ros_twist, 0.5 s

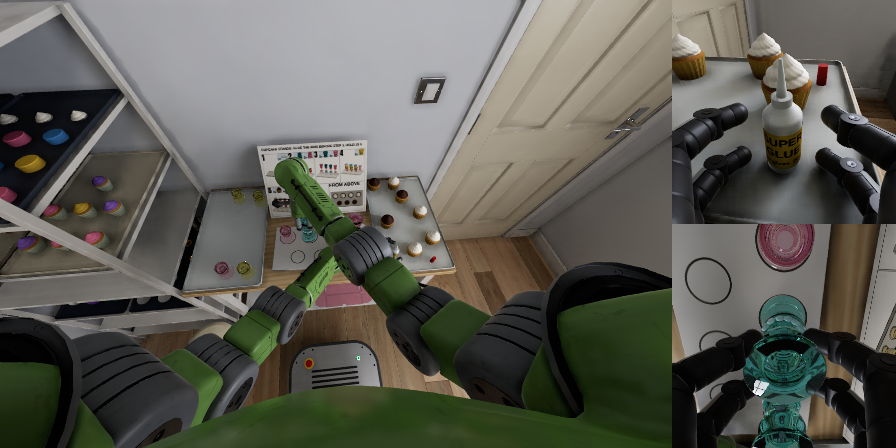R 571 59 124, 2 -4 -100, 100 0 2, 27, tips 19 -22 145, 18 21 146, -18 21 146, -18 -20 146. L 457 -260 34, 14 -96 -25, -99 -14 -5, 53, tips 19 34 146, 18 -34 147, -18 -33 146, -18 34 146. Base. Camera 105 -6 813, 54 -5 -84, -9 -100 0

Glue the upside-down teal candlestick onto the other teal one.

right_twist: {linear: {x: 0.000, y: 0.001, z: -0.007}, angular: {x: 0.00, y: 0.00, z: 0.00}}
right_gripper: {position: 0.012}
right_thumb: {thumb_x: 0.000, thumb_y: 0.000, thumb_z: 0.000}
right_index: {index_x: 0.000, index_y: 0.000, index_z: 0.000}
right_middle: {middle_x: 0.000, middle_y: 0.000, middle_z: 0.000}
right_ring: {ring_x: 0.000, ring_y: 0.000, ring_z: 0.000}
left_twist: {linear: {x: 0.000, y: 0.000, z: 0.000}, angular: {x: 0.00, y: 0.00, z: 0.00}}
left_gripper: {position: 0.052}
left_thumb: {thumb_x: 0.000, thumb_y: 0.000, thumb_z: 0.000}
left_index: {index_x: 0.000, index_y: 0.000, index_z: 0.000}
left_middle: {middle_x: 0.000, middle_y: 0.000, middle_z: 0.000}
left_ring: {ring_x: 0.000, ring_y: 0.000, ring_z: 0.000}
cmd_vel: {linear: {x: 0.000, y: 0.000}, angular: {z: 0.000}}
